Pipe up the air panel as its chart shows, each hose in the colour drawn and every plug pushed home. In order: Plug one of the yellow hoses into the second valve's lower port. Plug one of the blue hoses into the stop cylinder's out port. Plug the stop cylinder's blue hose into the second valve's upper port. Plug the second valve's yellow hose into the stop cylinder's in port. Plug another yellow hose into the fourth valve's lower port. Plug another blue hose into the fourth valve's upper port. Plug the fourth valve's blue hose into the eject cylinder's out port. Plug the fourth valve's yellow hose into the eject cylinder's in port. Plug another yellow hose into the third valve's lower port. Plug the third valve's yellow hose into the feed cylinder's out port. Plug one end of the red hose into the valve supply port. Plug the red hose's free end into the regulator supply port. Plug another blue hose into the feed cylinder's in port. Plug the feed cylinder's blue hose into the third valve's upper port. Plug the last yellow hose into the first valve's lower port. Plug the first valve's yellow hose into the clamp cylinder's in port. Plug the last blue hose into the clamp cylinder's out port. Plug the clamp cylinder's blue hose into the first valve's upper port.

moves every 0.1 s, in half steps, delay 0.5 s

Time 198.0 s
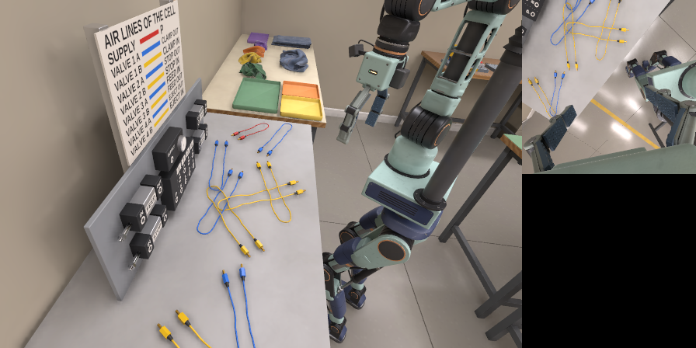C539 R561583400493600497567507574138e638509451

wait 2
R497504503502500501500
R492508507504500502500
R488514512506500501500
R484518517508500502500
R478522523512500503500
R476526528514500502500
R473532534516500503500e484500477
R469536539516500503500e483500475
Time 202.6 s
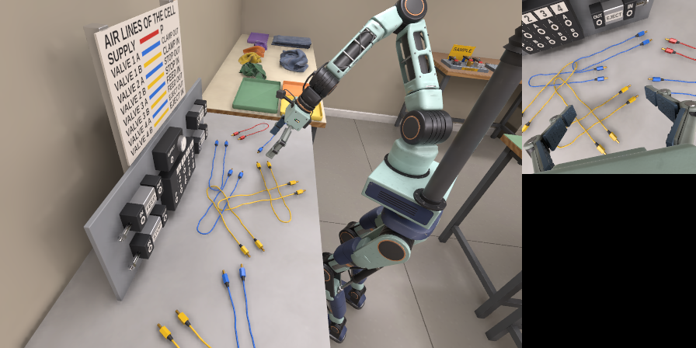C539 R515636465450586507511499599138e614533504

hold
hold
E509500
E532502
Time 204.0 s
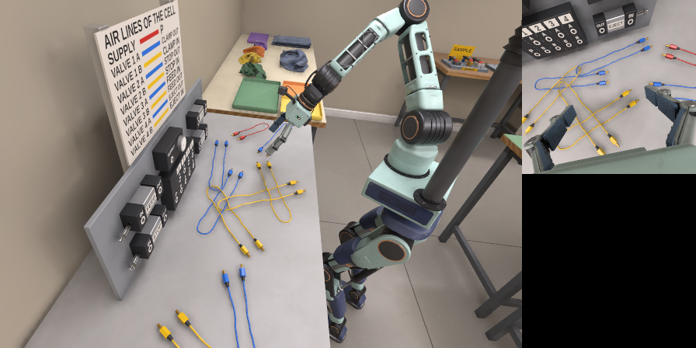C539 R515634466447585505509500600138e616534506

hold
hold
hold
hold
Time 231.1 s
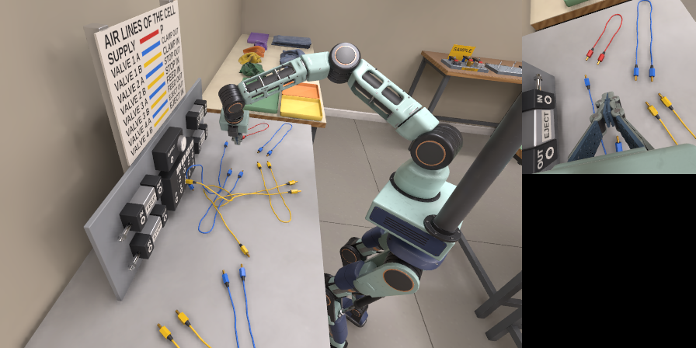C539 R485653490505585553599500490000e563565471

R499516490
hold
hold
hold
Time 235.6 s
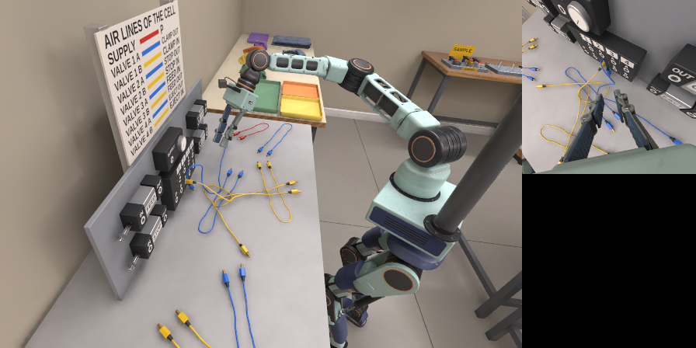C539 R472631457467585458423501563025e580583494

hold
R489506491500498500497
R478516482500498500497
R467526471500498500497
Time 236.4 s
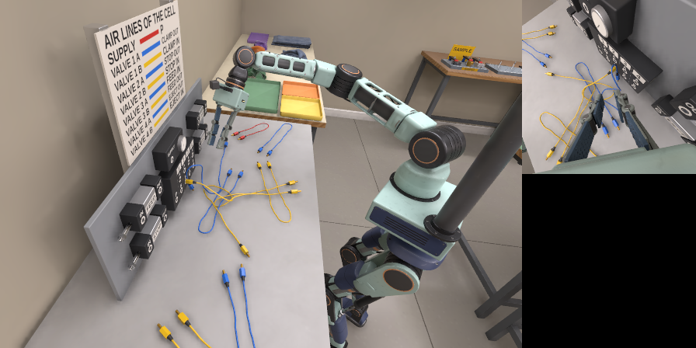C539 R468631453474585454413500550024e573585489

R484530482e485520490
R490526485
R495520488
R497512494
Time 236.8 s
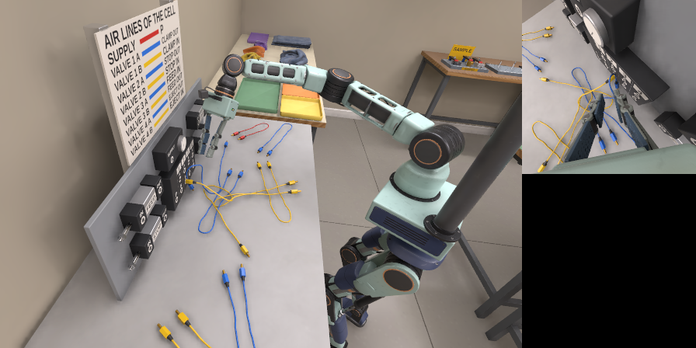C539 R461637447474585453413501549022e566587484

hold
hold
R500498500500500500478
hold
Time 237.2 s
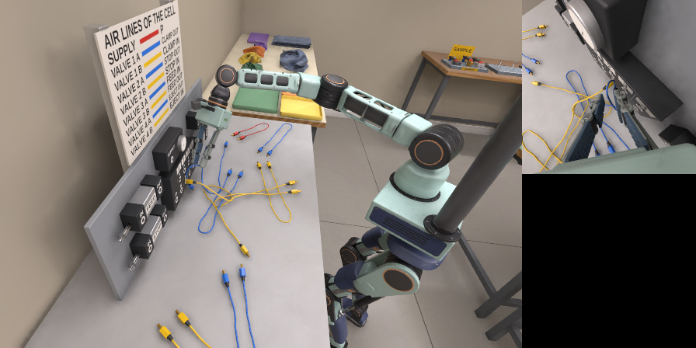C539 R457644442474585454413500549022e562591480

R500500500
hold
hold
hold
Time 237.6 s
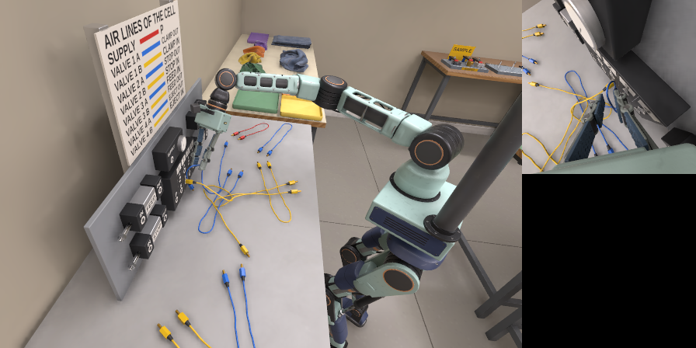C539 R456645442474585454413500549020e562591480

R504498500
R516488498
R532474497500498500500
R542458494500492500500
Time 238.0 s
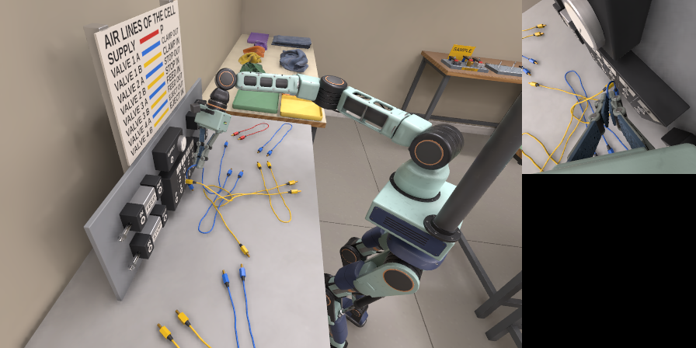C539 R456645442474585454413500549003e562591480

R543450491498484498500
R541446490498474498500
R535446488500470498500e493486491
R525458491500474498500
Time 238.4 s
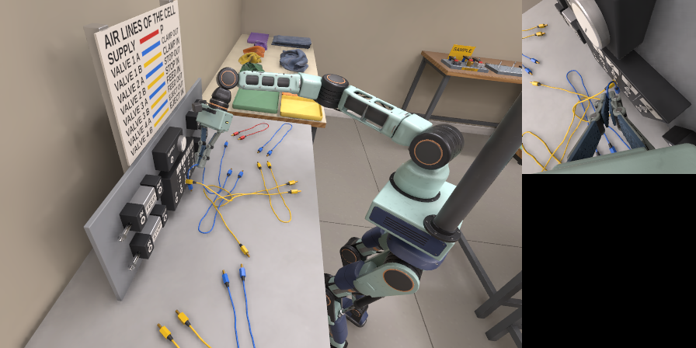C539 R458643442474585455413499549003e564590482

R515474492500482500500
R508488495
hold
hold
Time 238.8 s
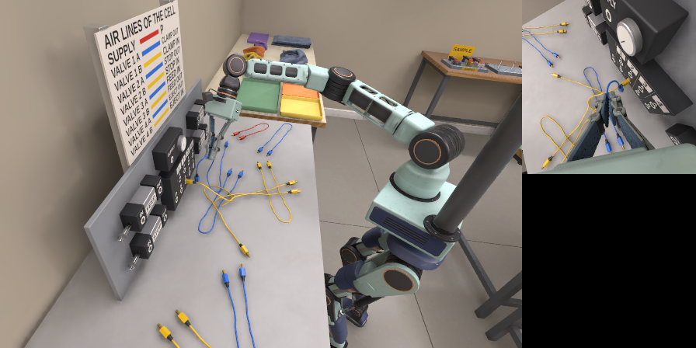C539 R469631439481585450406499534003e568585485

hold
hold
hold
hold
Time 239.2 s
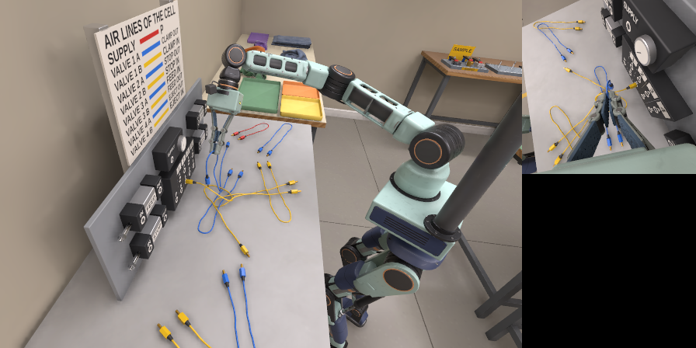C539 R471627438485585449404499527003e567583484

hold
hold
hold
hold
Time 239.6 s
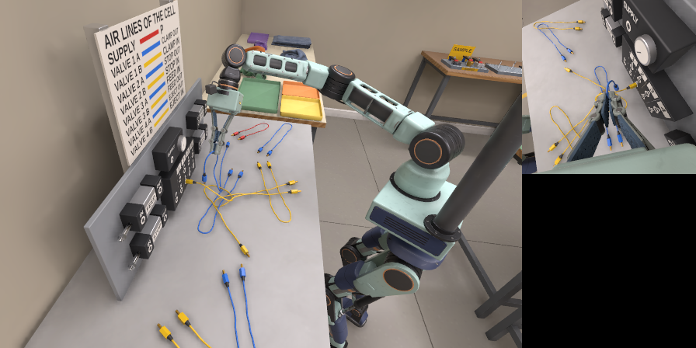C539 R471627438485585449404499527003e567584484

hold
hold
hold
hold
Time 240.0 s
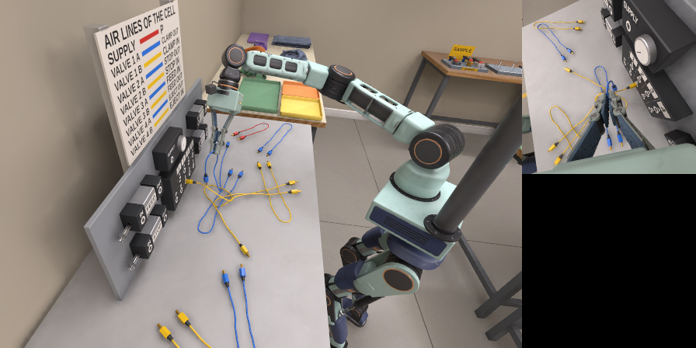C539 R471627438485585449404499527003e567584484

hold
hold
hold
hold
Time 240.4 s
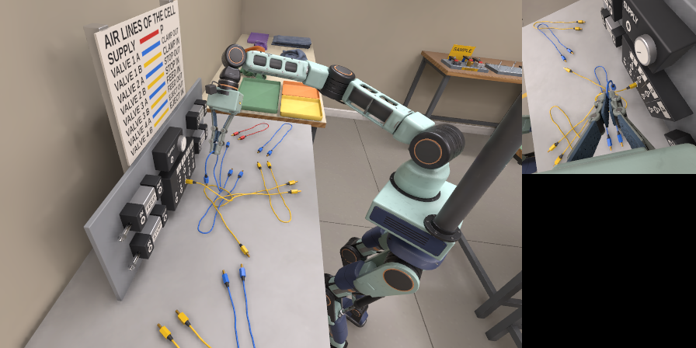C539 R471627438485585449404499527003e567584484

R504500477
R507500451500498498500
R508500425
R510500408500496500500
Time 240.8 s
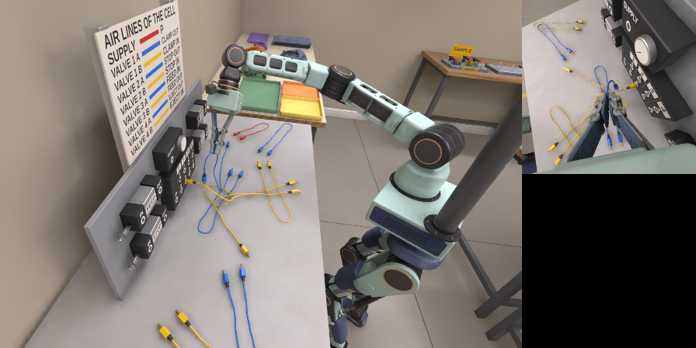C539 R471627438485585449404499527003e567584484

R513506400e487502487
R512512402500496500500
R510520408500496500500
R509526413500496500500
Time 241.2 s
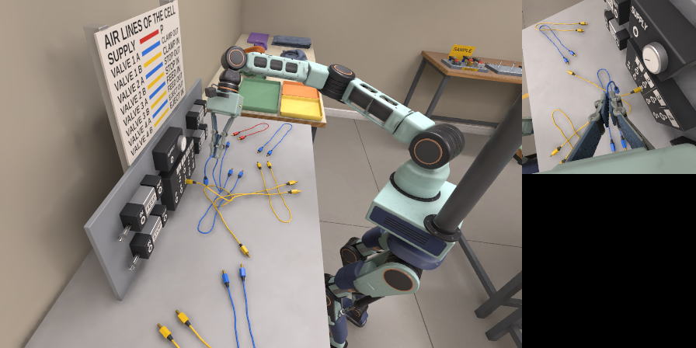C539 R471627432486585449403500526003e567583483

R507534419500496500500
R506540423502496500500e473518473
R506544427502496500500e473516471
R505546433504496500500e474510469
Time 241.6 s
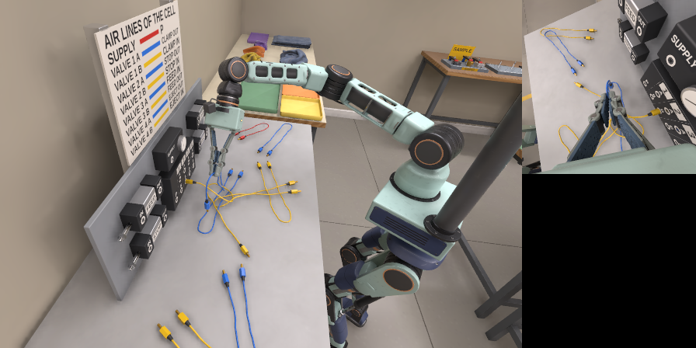C539 R474629411488585449403500523003e564582480

R504550465510496499500e479504472
R506556497516498498500e484502480
R503552530520500498500e493500491
R503550548520500496500
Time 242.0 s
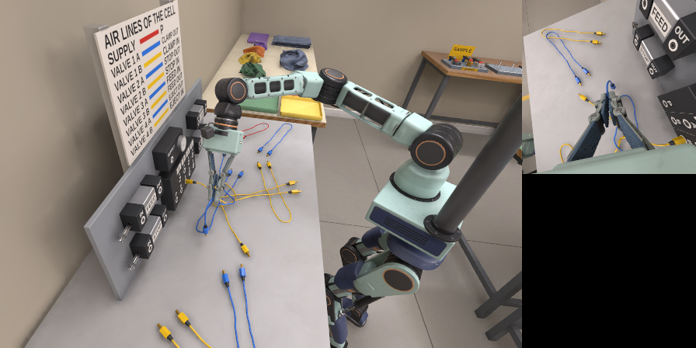C539 R475637393490586450402500520003e558584474

R502544554518500496500
R502540554516500496500
R502536554516500498500
R502536552514500498500
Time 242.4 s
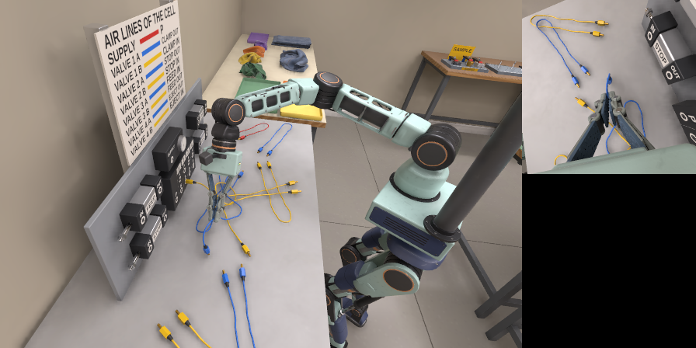C539 R477650389492591460402500518003e554585468

R501530544510500497500
R501522532506500497522
R502512516504500500500
hold
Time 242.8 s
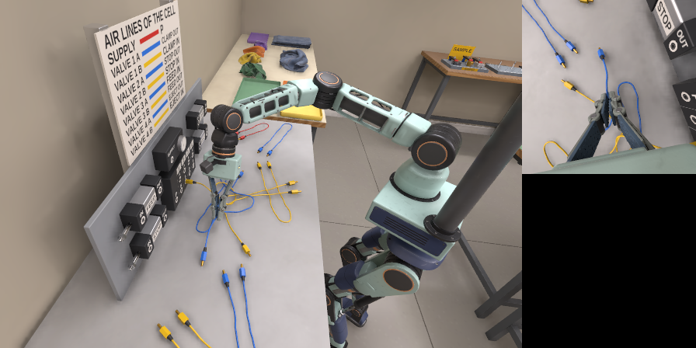C539 R477658399495595470402500518003e554585469

R500500500
hold
hold
R500496498e500508502
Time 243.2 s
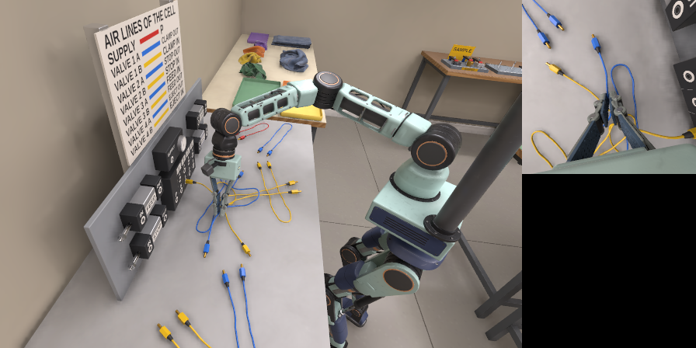C539 R477664407496597476402500518013e555586470

R500478498
R497460490496500500500
R491460457484500504500
R485474419472500505500
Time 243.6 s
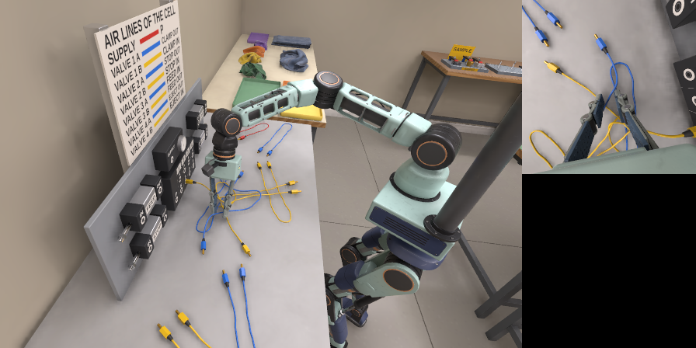C539 R477664408496597476402500518025e555585470

R484488405466500506500e489542495
R484492407466500506500
R487496435474500505500
R492498461482500504500
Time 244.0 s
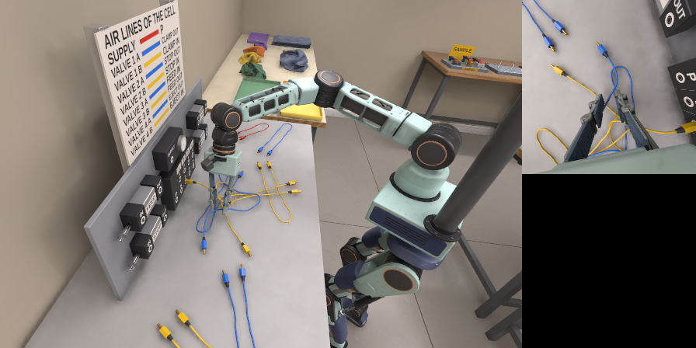C539 R477658405495596474402500518025e555585470

R496500482
R499500494
hold
hold
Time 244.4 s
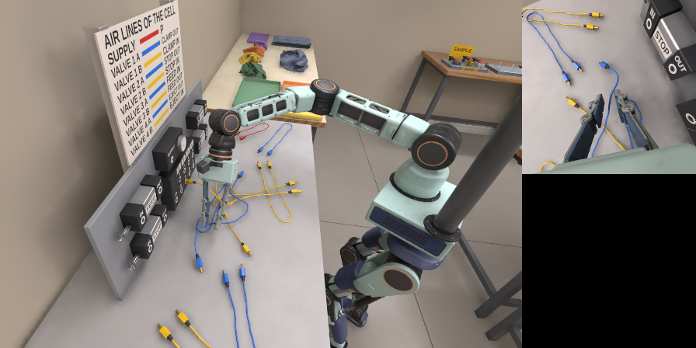C539 R473655385491587451402500518025e553592468

hold
hold
R500500500500500500475
hold
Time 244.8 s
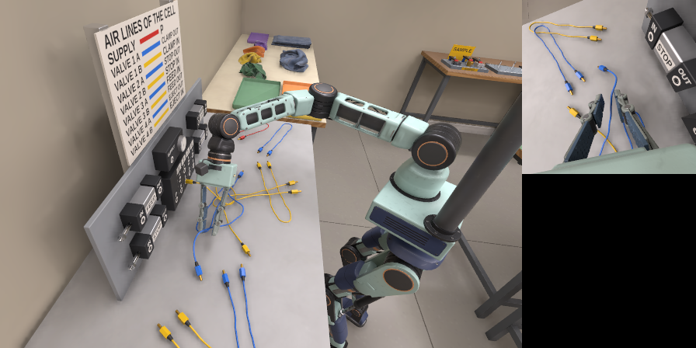C539 R473655383490585448402500518025e553594468

hold
hold
hold
hold
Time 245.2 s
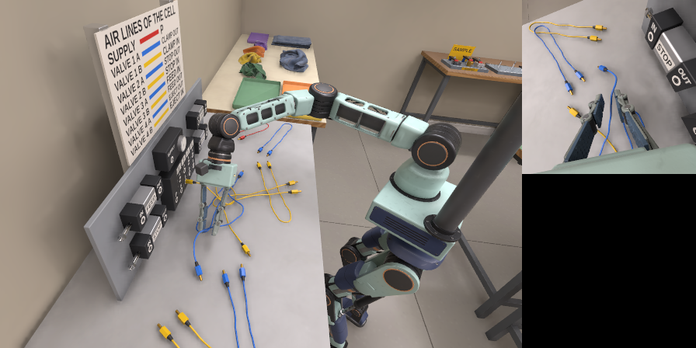C539 R473655383490585448402500518025e553594468

R502502502
R505508510506504499500
R510514521514506497500
R518522532524510495500
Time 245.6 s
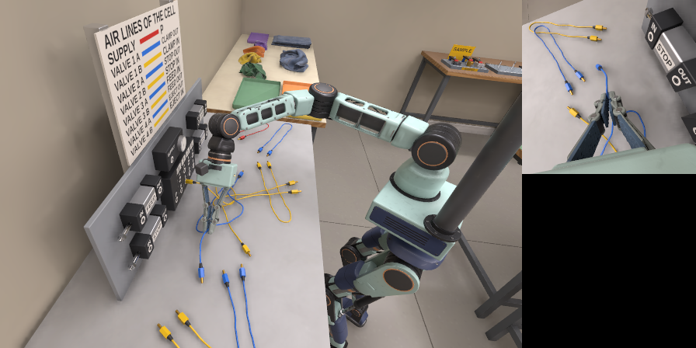C539 R473655383490585448402500518003e553594468

R523528542527512493500e502470498
R525526546525512493500
R525524548523512493500
R525522548521512494500
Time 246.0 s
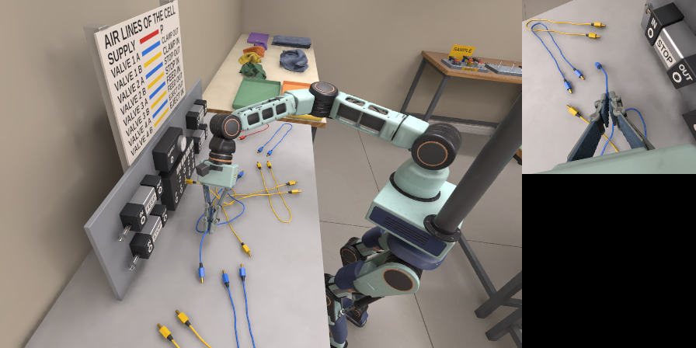C539 R473656384490586451402500520003e553593469

R523516544517510494500
R520512534512506495500
R514508521508504495522
R505504510
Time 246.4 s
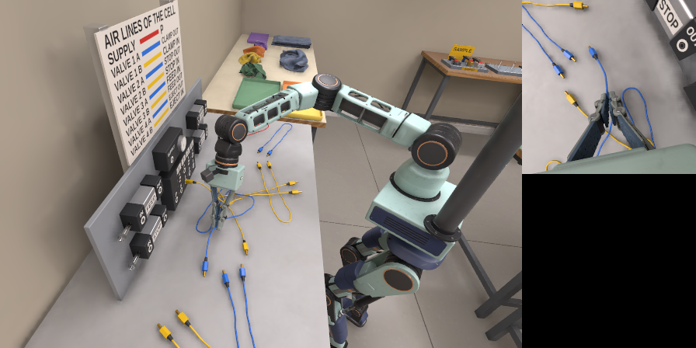C539 R478662393490594468404500528003e554587469

hold
hold
hold
hold
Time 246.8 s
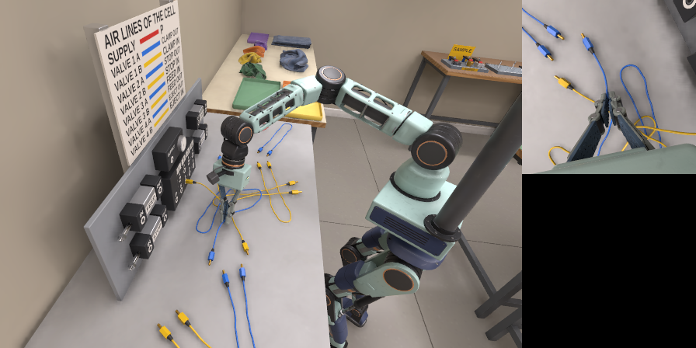C539 R483665402492598479406500534003e556581470

R500496500
R500476500e504492502
R498454496e506486501
R494434485494498503500e504484500
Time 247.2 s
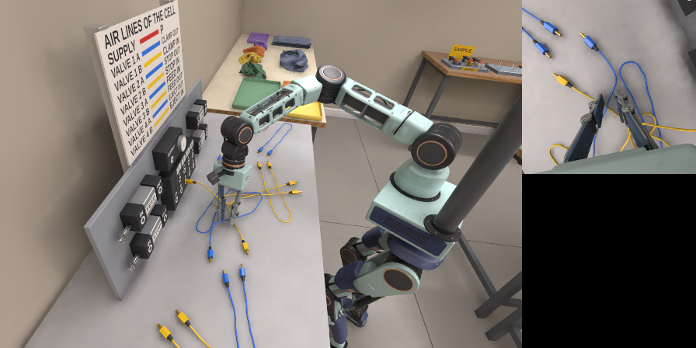C539 R483666402493598480406500535025e556581470

R486432465487492505500
R473458435475486509500
R462492410467482510500
R462510410467484508500e474566483
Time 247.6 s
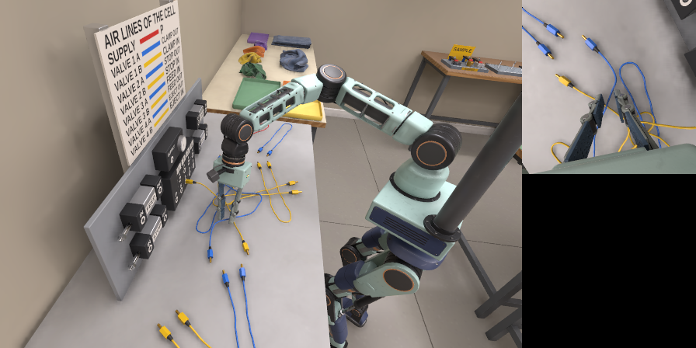C539 R483660402493598480406500535025e556579470

R468508423471486507500e478562482
R478506448479490506500e487542487
R487504469486494503500e493526493
R494500485e498516498
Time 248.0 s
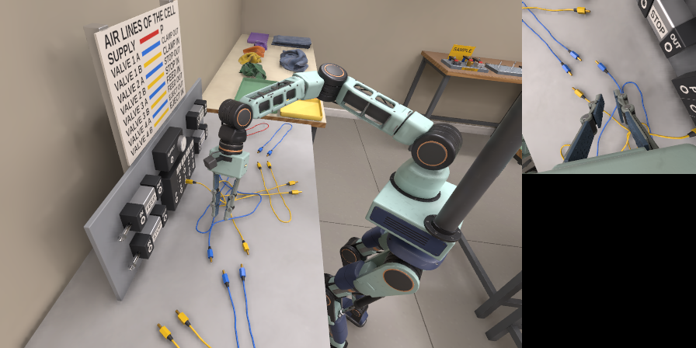C539 R478651389490593464404500526025e554582468

hold
hold
hold
R502516500500492500505
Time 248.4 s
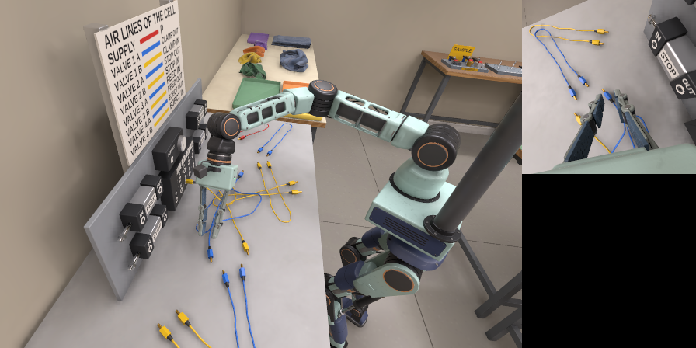C539 R473653378491586449402500519025e551591465

R506534499500484500500
R508550497500478500500
R506554499500478500500
R506550499500486500500
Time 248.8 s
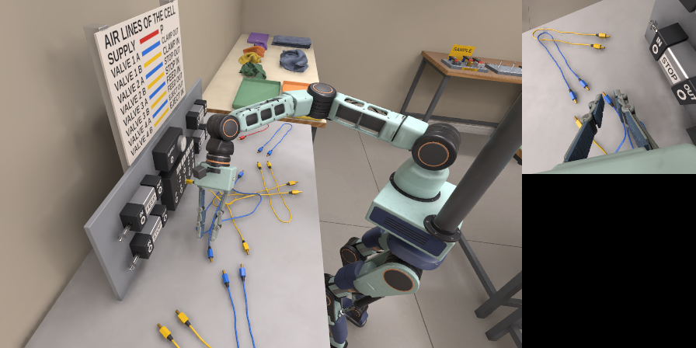C539 R473653376490585448402500518025e550593465

R502542500500494500500
R500526500
R500514498
hold
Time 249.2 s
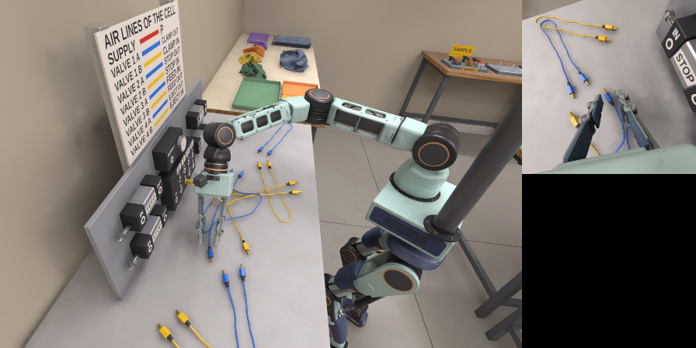C539 R474662376498585447400500504030e549599462

hold
R500504500500500500490
R500504500500500500490e500510500
R500504500500500500490
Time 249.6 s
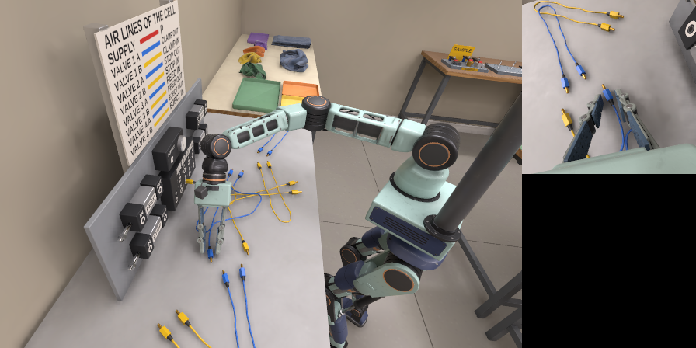C539 R474668376499585447400500501030e548602461

R502504498500500500477
R502502500
R500502500
hold
hold
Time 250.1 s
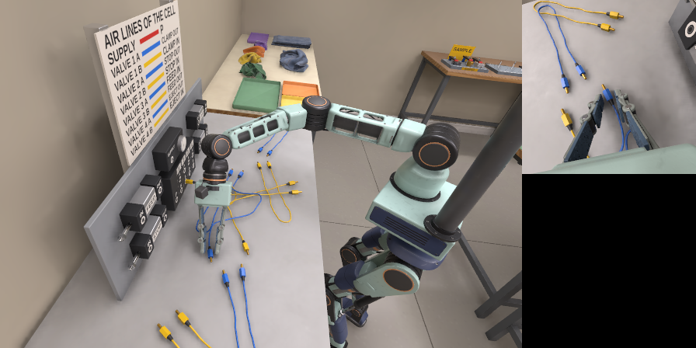C539 R474668376499585447400500501023e548603461

hold
hold
R500502500500500500510
R500502500500500500506
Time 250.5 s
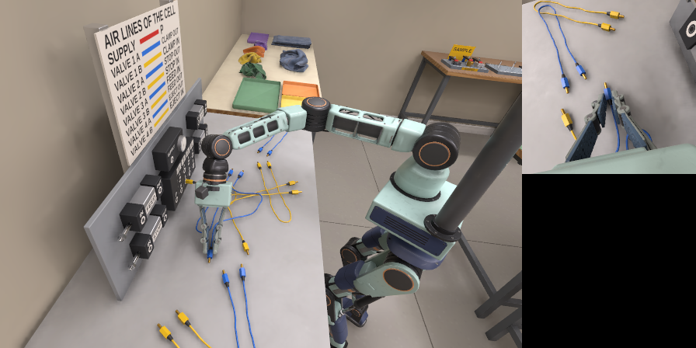C539 R474668376499585447400500501013e548603461

hold
hold
hold
R500502496
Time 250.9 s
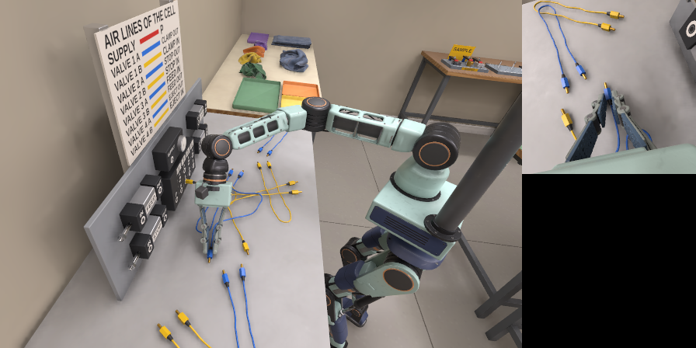C539 R474668376499585447400500501013e548603461

R499500492500500500481
R499502490
hold
hold
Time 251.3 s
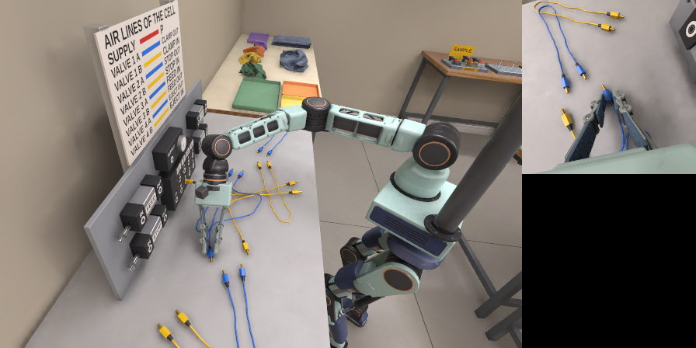C539 R474668376499585447400500501019e548603462

hold
hold
R500480502
R500454504502504500500
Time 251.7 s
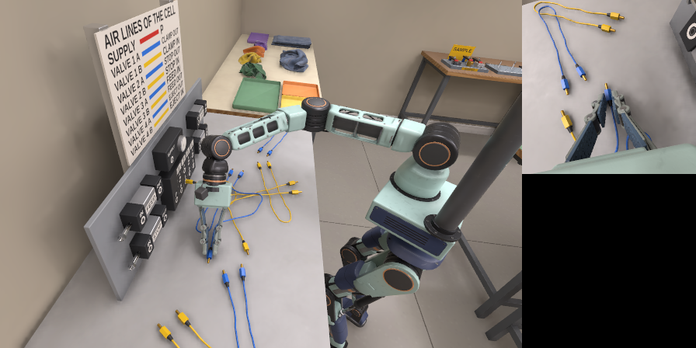C539 R474668375499585447400500501014e548603461

R499432510506516499500
R495428513512532499500e512434515
R493446513518546496500
R493466509519556494500
R493480507519558492500
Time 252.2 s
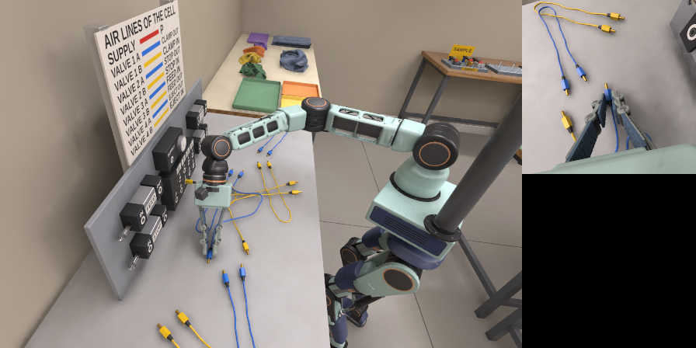C539 R474667375499585447400500501013e548602461

R493482509517560492500e501434470
R493480511515562490500e500442464
R495480511511562491500e498448460
R493478509507562493500e500452464
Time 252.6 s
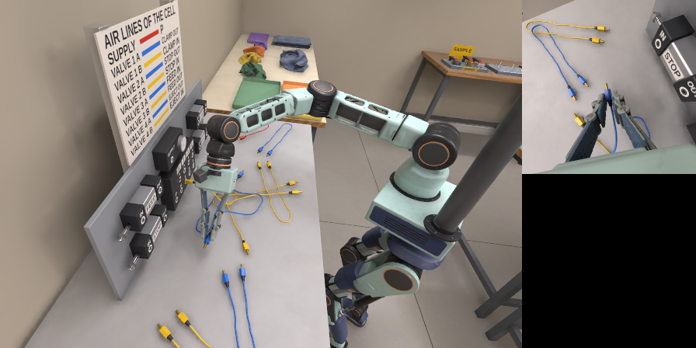C539 R473653378487590458404500528013e550584462

R493476509504562496500e503456468
R491474511500564502500e510456477
R491474511497562510500e517454486
R489472511494558521500
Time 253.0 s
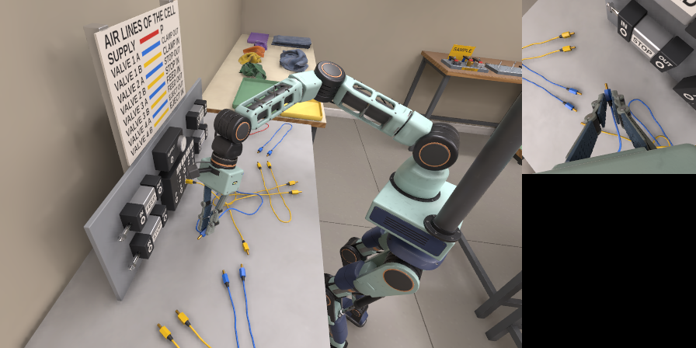C539 R472649379479594474423500563013e550573457

R487474513495554529500
R477490513497546530500
R467512510499538526500
R457542509500524516500e479520474
